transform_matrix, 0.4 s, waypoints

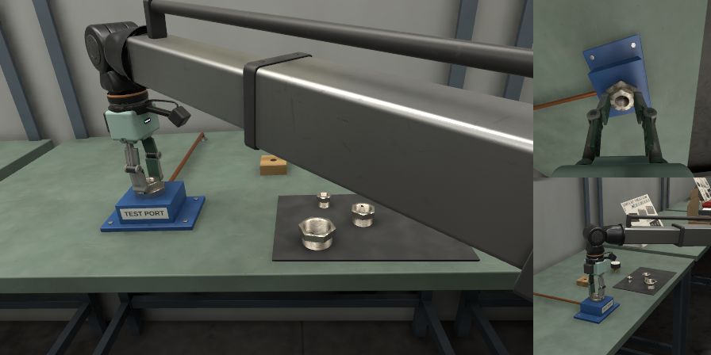R 715 -586 80, 0 0 -100, 22 98 0, 37. Base. Camera 443 -16 354, 8 -89 -44, -100 -6 -6
matrix: -0.975 0.221 -0.001 0.715 0.221 0.975 -0.001 -0.586 0.001 -0.001 -1.000 0.080; gripper: 0.037
base: 0.000 0.000 0.000

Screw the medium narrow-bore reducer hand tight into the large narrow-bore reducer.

matrix: -0.968 0.251 -0.001 0.715 0.251 0.968 0.000 -0.586 0.001 -0.001 -1.000 0.079; gripper: 0.053
